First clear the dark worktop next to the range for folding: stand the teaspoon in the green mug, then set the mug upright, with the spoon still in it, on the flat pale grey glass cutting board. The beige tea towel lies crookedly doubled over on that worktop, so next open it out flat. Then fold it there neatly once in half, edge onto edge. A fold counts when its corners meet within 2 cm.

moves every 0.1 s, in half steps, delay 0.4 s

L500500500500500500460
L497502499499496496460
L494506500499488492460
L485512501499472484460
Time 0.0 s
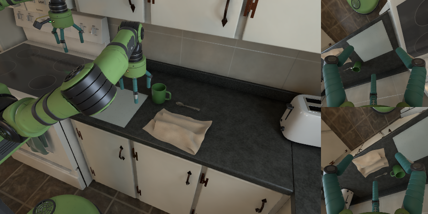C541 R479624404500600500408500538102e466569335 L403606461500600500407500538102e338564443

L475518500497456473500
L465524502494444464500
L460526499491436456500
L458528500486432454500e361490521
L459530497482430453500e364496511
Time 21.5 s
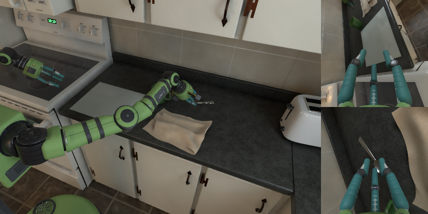C541 R545674460557577530480548414027e469643390 L379651462582557505477541412047e264606447

R443424526541552551500
R441438525539552552500
R441448525537552553500
R442456522535554553500
R442462522533554554500
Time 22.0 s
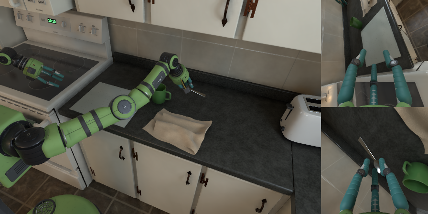C541 R534656466542583537438556446027e466631395 L379651462582557505477541412047e264606447

R440466523532556555500
R440470523530554557500
R441476525527554559500
R443480524525554559500
R445486525521554560500
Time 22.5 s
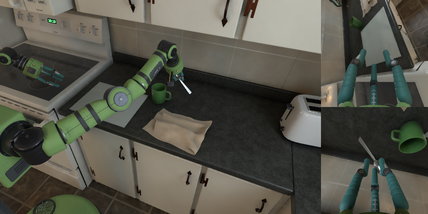C541 R523647470527585545408536487027e463625397 L379651462582557505477541412047e264606447

R446490527519554561500
R448498528517552562500e496504501
R452508527516550558500e507520502
R463526521513540549500 L500500500
R474546515509530537500
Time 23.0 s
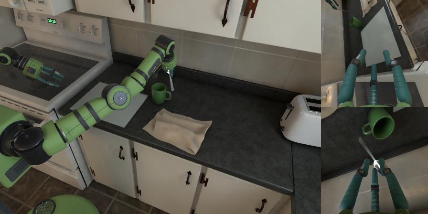C541 R512643475511584553403496525027e461624399 L379651462582557505477541412047e264606447

R482568510506518523500
R491586505
R494592502
R498588501
R498574501
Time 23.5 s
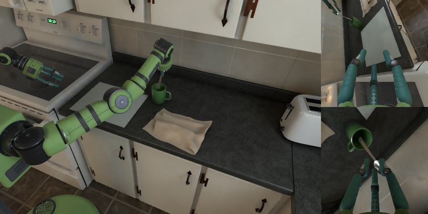C541 R504648479499581558419465548027e463632398 L379651462582557505477541412047e264606447

R500558500
R500542500
R500528500
hold
R500508500
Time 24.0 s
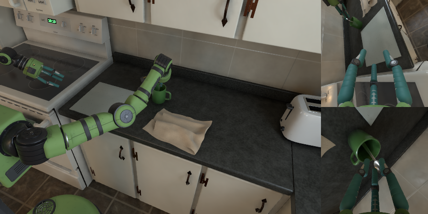C541 R504665480499581559421463549027e466646395 L379651462582557505477541412047e264606447

hold
hold
hold
R500506500498500501511
hold
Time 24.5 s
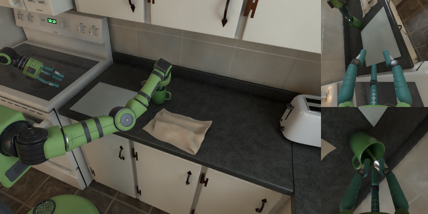C541 R504668480499581559421463548027e466648395 L379651462582557505477541412047e264606447

hold
hold
hold
hold
R500500500
R499496498500500500497
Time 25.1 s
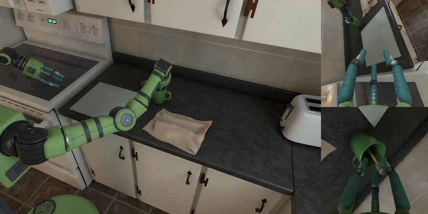C541 R504668480498581559421463549038e466648395 L379651462582557505477541412047e264606447

R501488496
R501476491
R501460485
R498450482499496496500
R495448480497492492500
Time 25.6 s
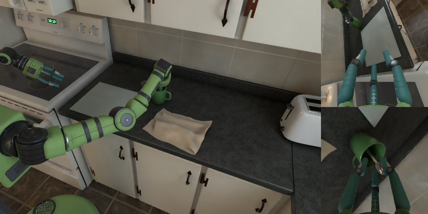C541 R504668480498581558421463549035e466648395 L379651462582557505477541412047e264606447

R489458481495480485500
R481472483491466474500
R474486486486450465500
R469500490483440457500
R466506495482434455500
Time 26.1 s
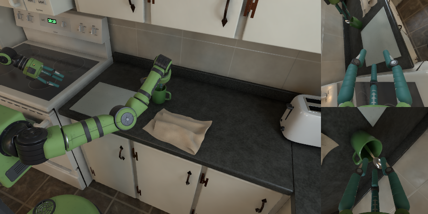C541 R503660477499581558419465547035e467645394 L379651462582557505477541412047e264606447

R466512499481430456500
R468516505479428457500
R472518510479428458500
R474522515479428458500
R477526519478426461500
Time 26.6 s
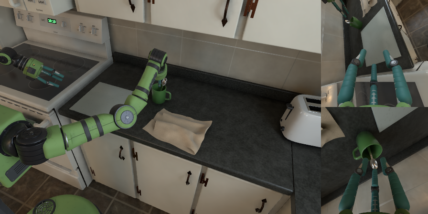C541 R498658474501587550402492517035e467644394 L379651462582557505477541412047e264606447

R478528522479426463500
R481528526478428467500
R483526525481436470500
R488520521484450478500
R493514515490466484500
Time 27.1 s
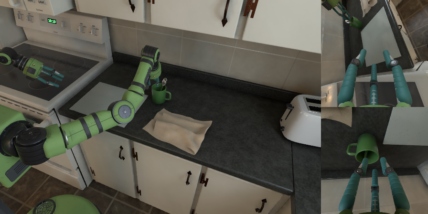C541 R493662477505592538407518467035e463641399 L379651462582557505477541412047e264606447

hold
hold
hold
hold
hold
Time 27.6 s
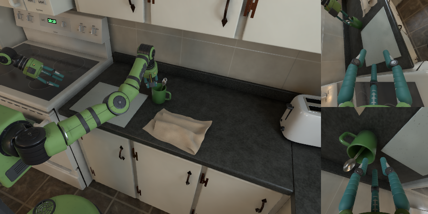C541 R490667481508595530430526434035e458638404 L379651462582557505477541412047e264606447

R499508503
R499518504
R501534510
R505546513
R506554517
R505552515
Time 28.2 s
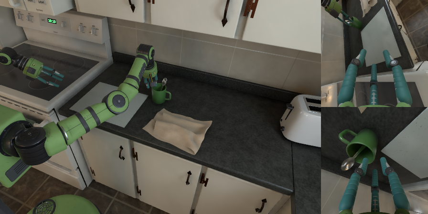C541 R490668481508595530431527433035e458638405 L379651462582557505477541412047e264606447

R505542513
R501530510
hold
hold
hold
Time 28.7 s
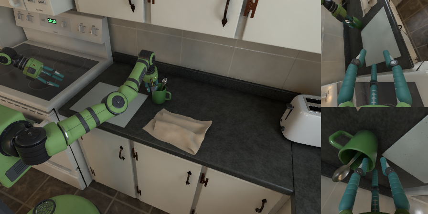C541 R491677484508595530431527433035e456641406 L379651462582557505477541412047e264606447

hold
hold
R500500500500500500465
hold
hold
hold
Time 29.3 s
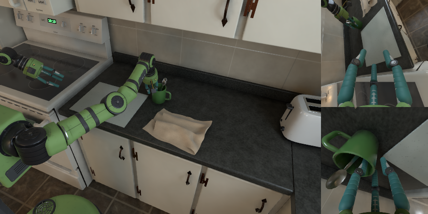C541 R491679485508595530431527433035e456641407 L379651462582557505477541412047e264606447

R500504500498500501500
hold
hold
hold
hold
